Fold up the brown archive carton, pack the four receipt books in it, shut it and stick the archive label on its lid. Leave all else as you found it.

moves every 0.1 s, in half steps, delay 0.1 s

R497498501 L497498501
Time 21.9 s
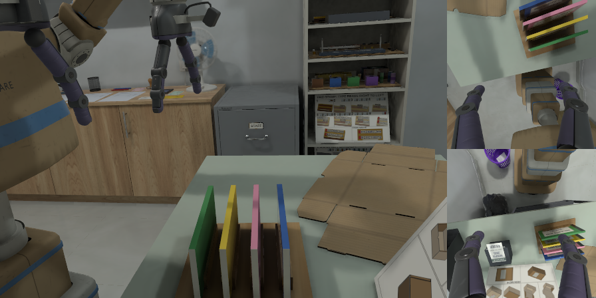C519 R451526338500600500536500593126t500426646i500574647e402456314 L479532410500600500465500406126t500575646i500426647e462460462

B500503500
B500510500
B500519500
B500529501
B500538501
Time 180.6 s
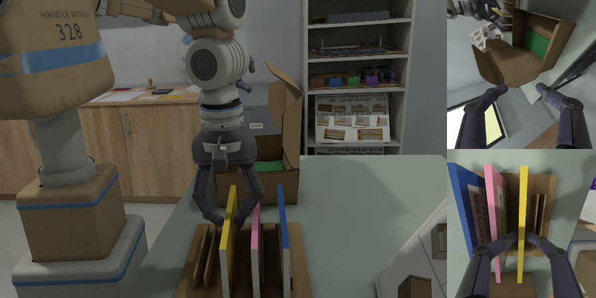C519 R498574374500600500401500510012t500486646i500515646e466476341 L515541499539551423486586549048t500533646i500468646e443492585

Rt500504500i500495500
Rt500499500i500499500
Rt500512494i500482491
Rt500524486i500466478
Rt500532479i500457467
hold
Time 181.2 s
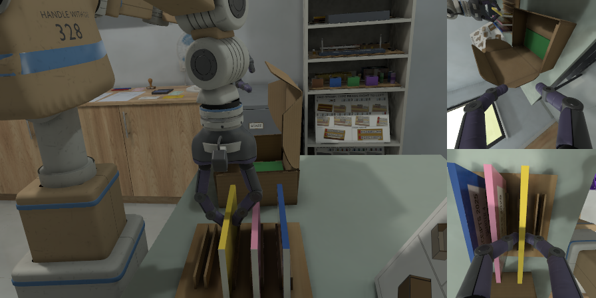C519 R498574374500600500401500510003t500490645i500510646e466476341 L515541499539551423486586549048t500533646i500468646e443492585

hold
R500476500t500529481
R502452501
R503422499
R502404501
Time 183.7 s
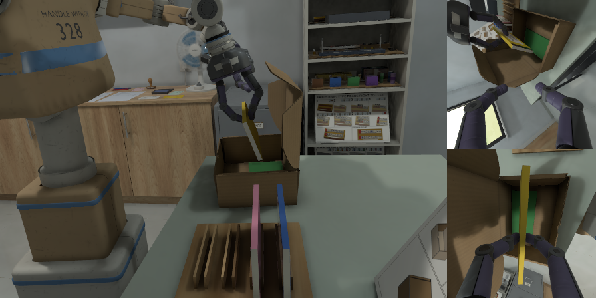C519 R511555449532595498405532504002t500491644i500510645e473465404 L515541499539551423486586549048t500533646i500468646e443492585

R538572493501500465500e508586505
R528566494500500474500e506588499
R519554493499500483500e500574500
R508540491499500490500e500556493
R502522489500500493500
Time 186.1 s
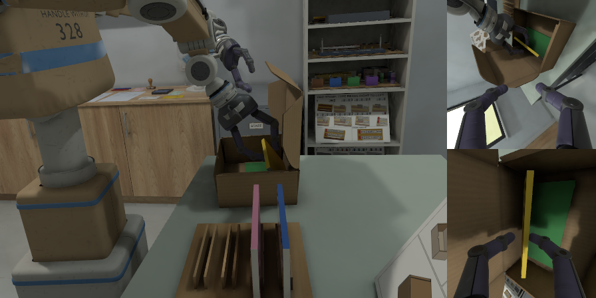C519 R521575449557582498418557503026t500479645i500522646e474488405 L515541499539551423486586549048t500533646i500468646e443492585

hold
Ri500499500
hold
Ri500498500
R497502498501500503500
R494512498500500507500i500498500
R490522501501500513500
R485534502500498519500i500498500
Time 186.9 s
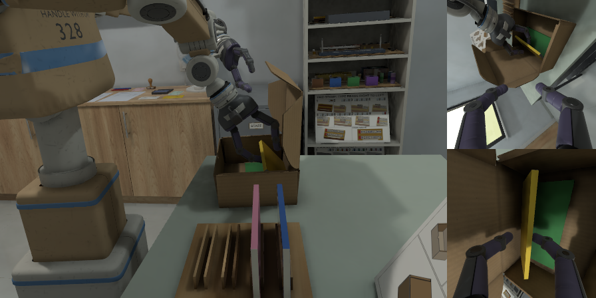C519 R521576449555583498417555504031t500477646i500524646e474489405 L515541499539551423486586549048t500533646i500468646e443492585

R483536501500500522500
R479532499500500522500i500499500
R472520499503500518500
R462512500502500515500
R462486497501500510500
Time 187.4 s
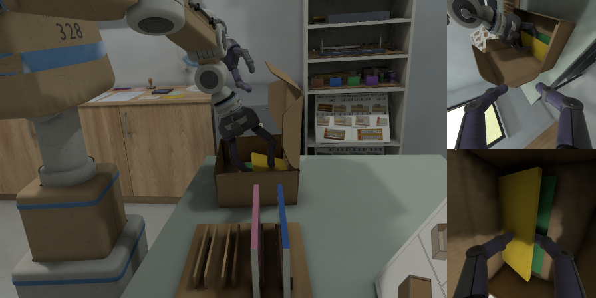C519 R516585449540592498408540504029t500477646i500523647e473493406 L515541499539551423486586549048t500533646i500468646e443492585

R463448495500500507500
R470416488501500513500
R473400478500500526500
R475406453500500533500e512418458
R472416418500500533500e510402433
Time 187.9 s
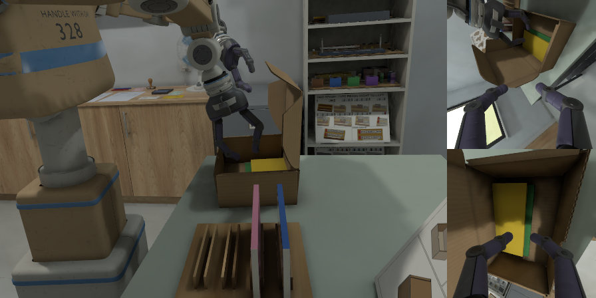C519 R507572447528596499404528504029t500477646i500523647e476484400 L515541499539550423486586549048t500533646i500468646e443492585

R475438394500500526500e505416413
R489464391500502519500e501452413
R503484398500504512500e498480421
R510492399499504509500
R508496401500502507500
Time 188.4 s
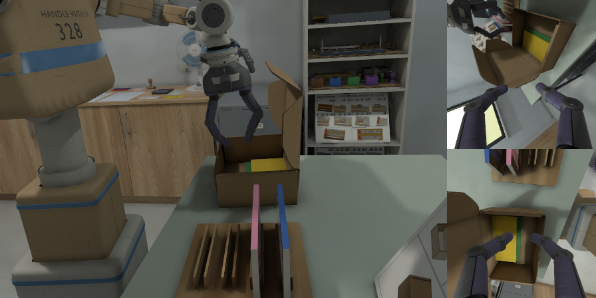C519 R503559424509600500401509505029t500477646i500523647e477467379 L515541499539551423486586549048t500533646i500468646e443492585

R504498396501502506500
R504500396500504504500
R503500398500504504500
R507502400498504506500
R507504403
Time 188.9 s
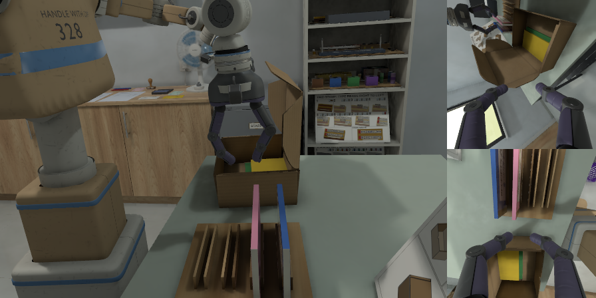C519 R505559398504600500400504508029t500477646i500523647e473467358 L515541499539551423486586549048t500533646i500468646e443492585

R508504401500502504500
R508502401501504506500
R506500421
R501498461
hold
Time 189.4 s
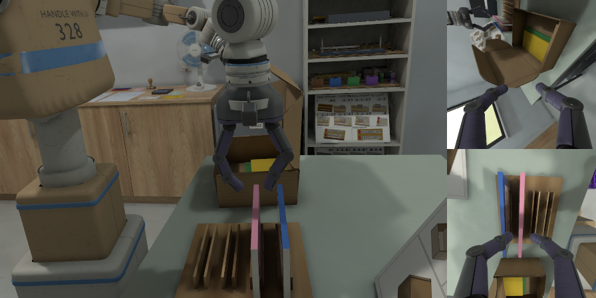C519 R508561374500600501401500510029t500477646i500523647e467468345 L515541499539551423486586549048t500533646i500468646e442492585

hold
hold
hold
R497498501
R498498503
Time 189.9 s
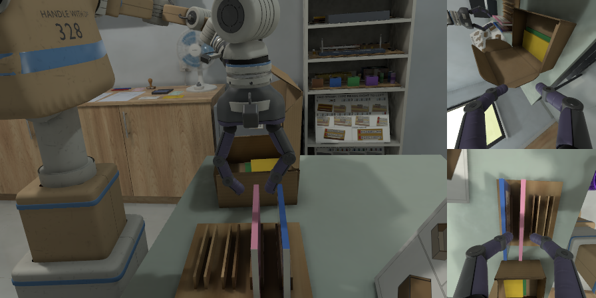C519 R508560373500600500401500510029t500477646i500523647e467468344 L515541499539551423486586549048t500533646i500468646e443492585

hold
R497498501
hold
hold
R498522499t500503499i500495499
R498544499t500514495i500479492
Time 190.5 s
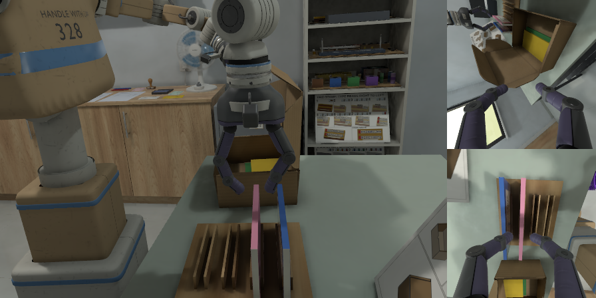C519 R508561373500600500401500510029t500477646i500522647e467468345 L515541499539551423486586549048t500533646i500468646e443492585

R497548498t500505499i500493498
R498538496t500515495i500479491
R497534498500500500500t500494503i500509504
R496532500i500511505
R496526500t500492503i500514506
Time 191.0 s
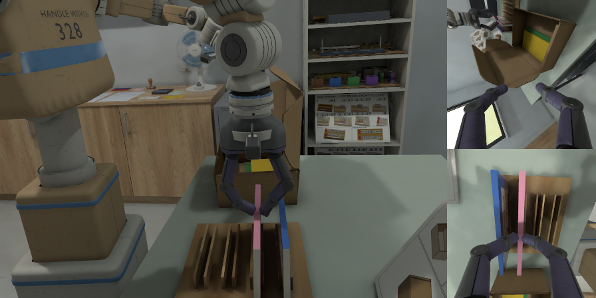C519 R508572373499600500401499510009t500485644i500511643e469474346 L515541499539551423486586549048t500533646i500468646e443492585

Rt500497501i500507502
Ri500501500
hold
Rt500505500i500494500
R497498498i500495500
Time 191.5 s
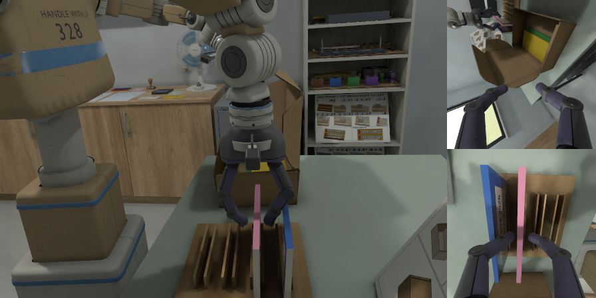C519 R508574373500600500401500510023t500480646i500519647e469476346 L515541499539551423486586549048t500533646i500468646e442492585

Rt500505500i500495500
Rt500505500i500495500
Rt500505500i500495500
Rt500505500i500495500
Rt500505500i500494500
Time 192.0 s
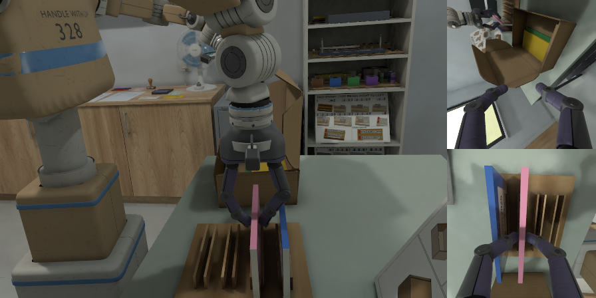C519 R508574373500600500401500510007t500488646i500512647e469476346 L515541499539551423486586549048t500533646i500468646e443492585

Rt500506497i500489495
Rt500518489i500471483
Rt500529480i500458468
Rt500531479i500457466
Rt500531480i500457466
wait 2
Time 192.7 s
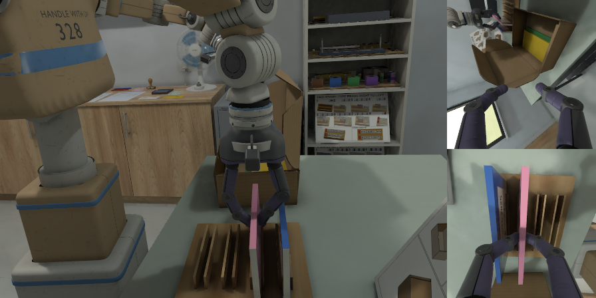C519 R508574373499600500401499510002t500491645i500510646e469476346 L515541499539551423486586549048t500533646i500468646e443492585

R497478501
R497456501
R498426499
R500406500
R500400512
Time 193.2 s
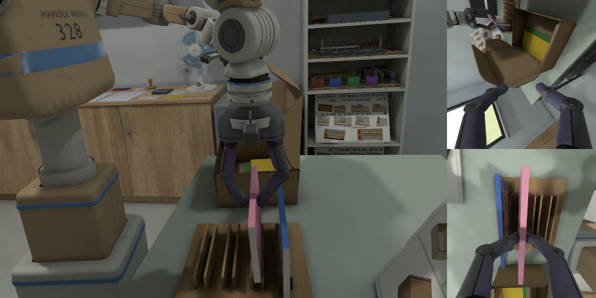C519 R508564373500600500401500510002t500491645i500510646e468472345 L515541499539551423486586549048t500533646i500468646e442492585

R498410522498500499500
R498442518
R496478507500500500500
hold
hold
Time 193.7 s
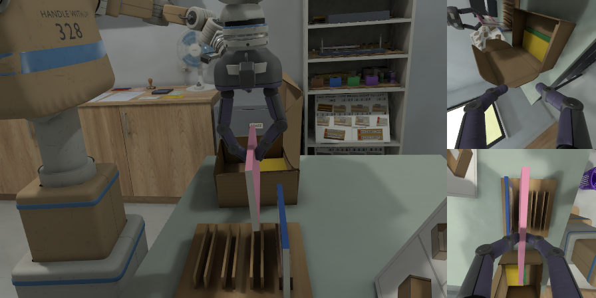C519 R508549377501600500401501510002t500491645i500510646e466462346 L515541499539551423486586549048t500533646i500468646e443492585

hold
hold
R497496550499498494500e514494530
R495498601499498490500e527494558
R494498629499496487500e534498576
R494500629500496488500e530488588
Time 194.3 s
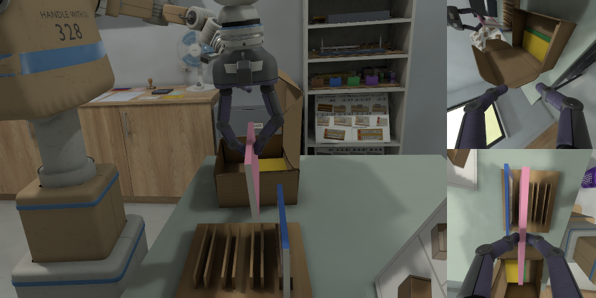C519 R508549386504600499401504509002t500491645i500510646e469461351 L515541498539551423486586550048t500533646i500468646e442492585

R494498629500496488500e525484599
R494492629500496488500e521490606
R494494629500498488500e516502610
R492502628500498488500
R495504627501496487500
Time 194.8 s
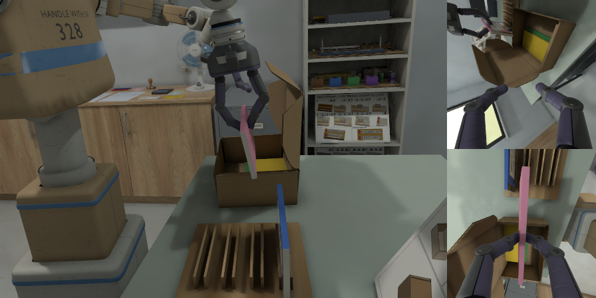C519 R507549420514599498401514506002t500491645i500510646e475459376 L515541499539551423486586549048t500533646i500468646e443492585

R499506620500496486500
R513514596501498477500
R527530569501498465500
R540548535499498457500
R546560510499498457500
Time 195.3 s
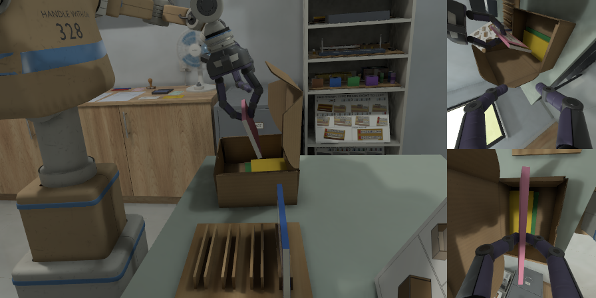C519 R510553448531595498405531504002t500491645i500510646e473464402 L515541499539551423486586549048t500533646i500468646e443492585

R537566498499500464500e504572517
R527564496500500474500e508584503
R518556495502500482500e506574494
R512540493500500488500e503558492
R504522493e500536496
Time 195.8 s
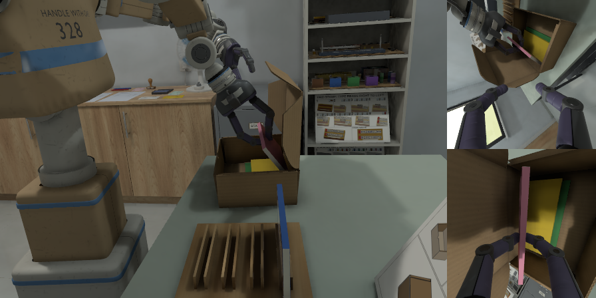C519 R520569450555584498417555503002t500491645i500510646e474481407 L515541499539551423486586549048t500533646i500468646e443492585

Re499510502
hold
R498496496
hold
hold
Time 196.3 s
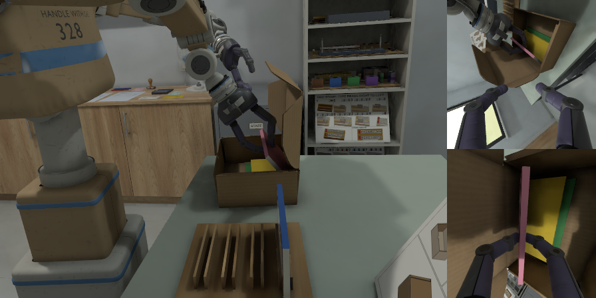C519 R521572450557582498418557503002t500491645i500510646e474485406 L515541499539551423486586549048t500533646i500468646e443492585

R498496496
R499496494
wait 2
Rt500529481i500456465
hold
R497498498t500516492i500474486
Rt500501500i500499500
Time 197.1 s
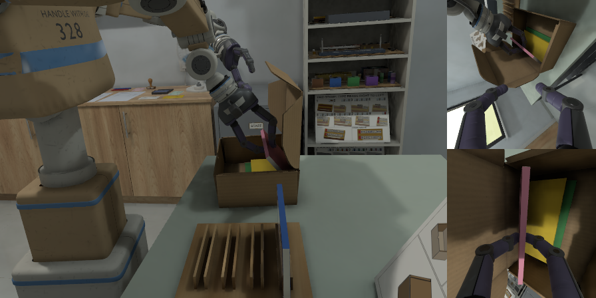C519 R521572449557582498418557503002t500491645i500510646e474485406 L515541499539551423486586549048t500533646i500468646e443492585

Rt500498500i500502500
Rt500496500i500504500
Rt500490499i500510499
Rt500487500i500512499
Rt500491501i500509500
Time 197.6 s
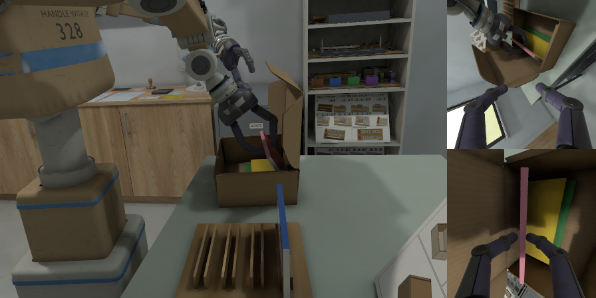C519 R521573449557582498418557503018t500483645i500517646e474485406 L515541499539551423486586549048t500533646i500468646e443492585

Ri500505500
hold
hold
R495502497501500503500
R492512497501500506500i500499500e500520496
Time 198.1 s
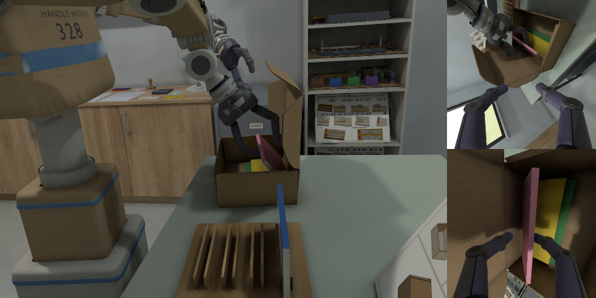C519 R521573449557582498418557503032t500477646i500525646e474485406 L515541499539551423486586549048t500533646i500468646e443492585

R490524496501500513500i500498500e500532493
R487536494502500520500
R484540495500500522500
R479536496500500522500i500498500
R471526498500500519500i500498500
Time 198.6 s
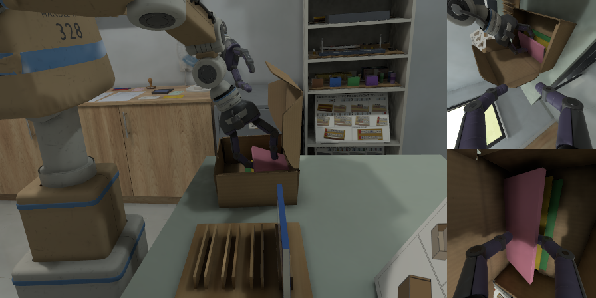C519 R518581449544590498411545503031t500477646i500524647e474491405 L515541499539551423486586549048t500533646i500468646e443492585

R463516498502500515500i500498500
R458492499501500510500
R459456498501500506500
R466424490501500513500i500501500e512444484
R471412475500500526500e513432473
